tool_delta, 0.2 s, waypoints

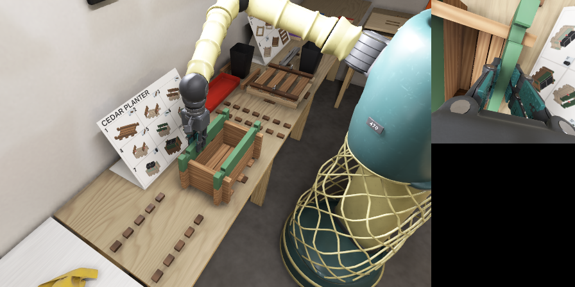R -63 689 693, 0 100 0, -86 0 52, 19. Camera 854, 0 71 71, 100 0 0

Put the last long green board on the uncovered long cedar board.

R499500505500500500481
